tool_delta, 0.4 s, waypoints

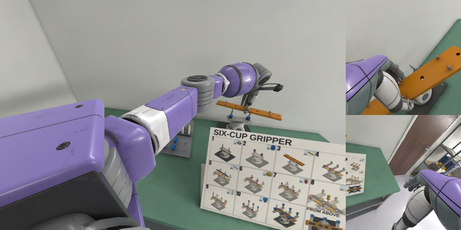R 400 40 -137, 0 100 0, 89 0 45, 96, tips 15 -12 123, 21 106 124, 4 106 125, -13 107 122. L 397 295 546, -1 100 3, -56 2 -83, 44, tips 15 -17 124, 21 -76 126, 5 -76 125, -12 -76 121. Base. Head 63 32. Camera 516, 0 52 85, 100 0 0

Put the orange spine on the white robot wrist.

R501500501500500500500 L499500498500501499485t501464489i500521495m500512497r500504499 B570437560 E499500
